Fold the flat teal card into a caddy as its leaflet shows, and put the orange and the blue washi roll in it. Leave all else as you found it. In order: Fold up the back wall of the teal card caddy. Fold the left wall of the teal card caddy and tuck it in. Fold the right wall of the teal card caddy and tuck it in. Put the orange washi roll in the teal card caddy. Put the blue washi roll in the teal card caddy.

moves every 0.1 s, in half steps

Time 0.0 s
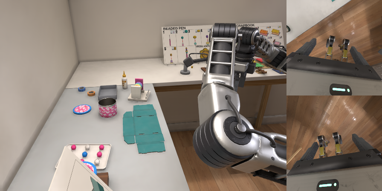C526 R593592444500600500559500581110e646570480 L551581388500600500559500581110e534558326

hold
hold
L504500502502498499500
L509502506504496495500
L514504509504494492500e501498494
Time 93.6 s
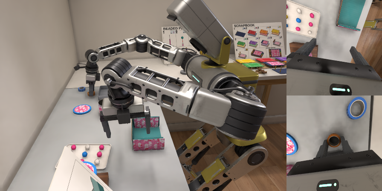C526 R424628521486599500491499600040e497565550 L487598384506598521600493505110e549558345

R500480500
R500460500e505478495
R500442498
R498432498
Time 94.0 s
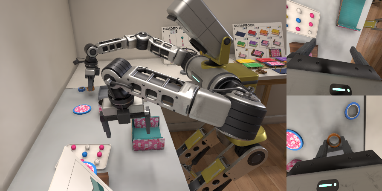C526 R424618520486599500491499600041e497561550 L487598384506598521600493505110e549559345

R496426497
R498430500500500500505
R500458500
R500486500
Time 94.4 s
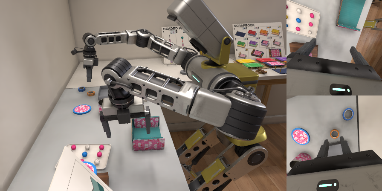C526 R424607520486599500491499600036e498557547 L487597384506598521600493505110e549559345

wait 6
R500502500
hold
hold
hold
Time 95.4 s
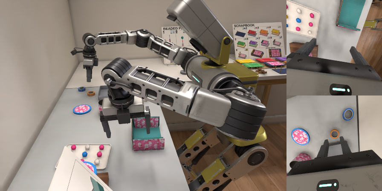C526 R423607520486599500491499600036e498557547 L487598384506598521600493505110e549559345

R498540500500500500532
R498580500e494524509
R498590500e493526507
R498572498
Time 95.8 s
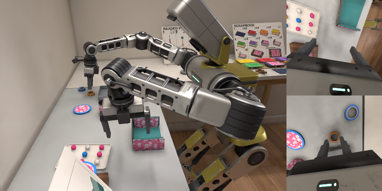C526 R423618520486599500491498600036e497561549 L487598384506598521600493505110e549559345

R500552500
R500534502
R500516500
hold
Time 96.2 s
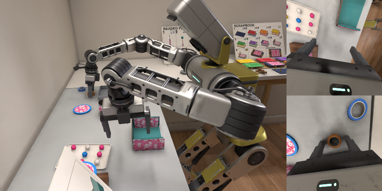C526 R423628520486599500491499600068e496565549 L487598384506598521600493505110e549558345

hold
R500500500500500500461
hold
hold
hold
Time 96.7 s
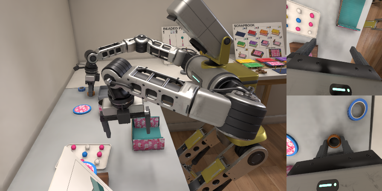C526 R423628520486599500491499600040e496565549 L487598384506598521600493505110e549559345

R500496500
R500480500
R500462500
R500444500
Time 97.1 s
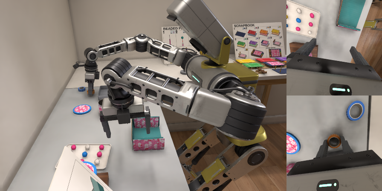C526 R423624520486599500491499600040e496564549 L487598384506598521600493505110e549559345

R500432500
R500424500e506466487
R500426498
R500454498
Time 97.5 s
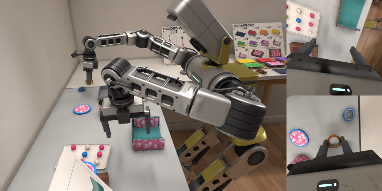C526 R423609520486599500491499600040e498557547 L487597384506598521600493505110e549558345

hold
hold
R500500500
R505500495
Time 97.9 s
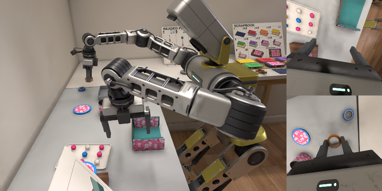C526 R423607520486599500491499600040e498557547 L487598384506598521600493505110e549558345

R524496465
R548492433
R561488415e512472498
R561490413e510472489
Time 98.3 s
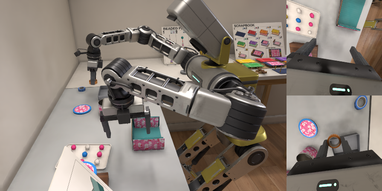C526 R434605505486599501491498600040e500553547 L487598384506598521600493505110e549559345

R561492411e505474483
R561492411e502476476
R561492415e501478472
R560494417500502498500e499480467
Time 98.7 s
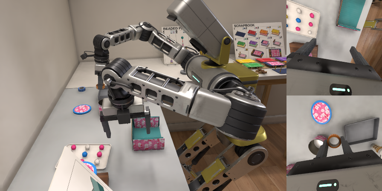C526 R445604489486599501491498600040e501548542 L487598384506598521600493505110e549559345

R560494417e500478464
R563492415e501478458
R561494415e500480453
R557498414498500500500e499482447
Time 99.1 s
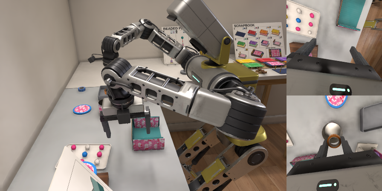C526 R460602468486599501492498600040e500543533 L487597384506598521600493505110e549558345

R555504414e500484441
R555510414
R557514412
R559516415
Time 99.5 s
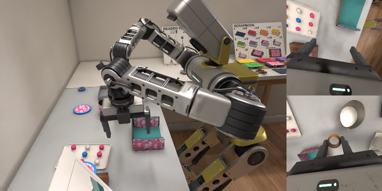C526 R471604451486599501493498600040e500540519 L487598384506598521600493505110e549558345

R559514415e508494426
R559512415500502500500e513494421
R558510410e516500417
R558512410e518508418
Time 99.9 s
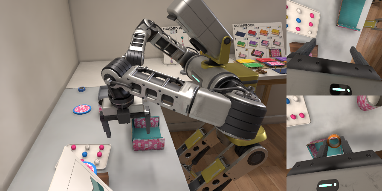C526 R485607430486599501494498600040e503540502 L487597384506598521600493505110e549558345

R559520416e521512422
R555530426e522516429
R536558451e509524449
R518584479e493532468
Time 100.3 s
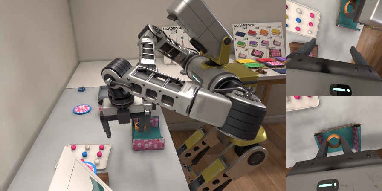C526 R495617416486599501494498600040e507544486 L487597384506598521600493505110e549558345

R505578495e488530484
R502554500498500500515e493518491
R502526500e496508497
R500508500500500500500
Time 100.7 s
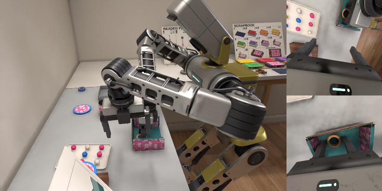C526 R496627416487599500494499600055e505548484 L487598384506598521600493505110e549558345

R500500500
hold
hold
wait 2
R500466502
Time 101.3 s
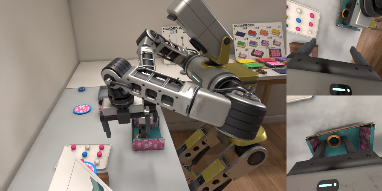C526 R496627416486599501494499600055e505548484 L487598384506598521600493505110e549558345

R497432504
R492416513
R481420527500500502500
R461446552499500504500e497468554
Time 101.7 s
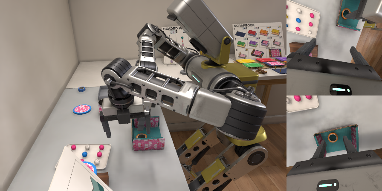C526 R494611419486599500494499600055e506542490 L487598384506598521600493505110e549558345

R445474572501500506500e491476567
R438488579501500506500e486486573
R438490579501500506503e486490573
R438490579501500508500e490494573
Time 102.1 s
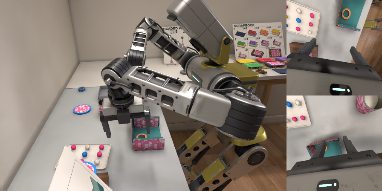C526 R481606435481598500494499600058e503538505 L487597384506598521600493505110e549558345

R440492579499498508500e492498572
R440494581499498506500e494500572
R438494583501500506500
R438492583501500508500
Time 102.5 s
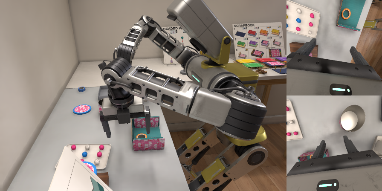C526 R468605453476597499493499600058e502538521 L487597384506598521600493505110e549558345

R440490583501500508500
R439488585501500506500e508508564
R437490587501500506504e510510560
R435494586501500508500e509516558
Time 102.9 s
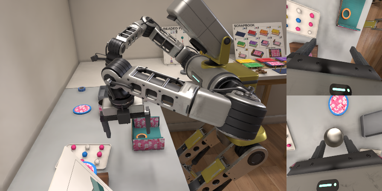C526 R454603472471596499492499600062e503541536 L487598384506598521600493505110e549559345

R435498585499500508500e505520554
R435502585499500506500e506522550
R437504585501500506500e507522546
R437504585501500508500e504524539
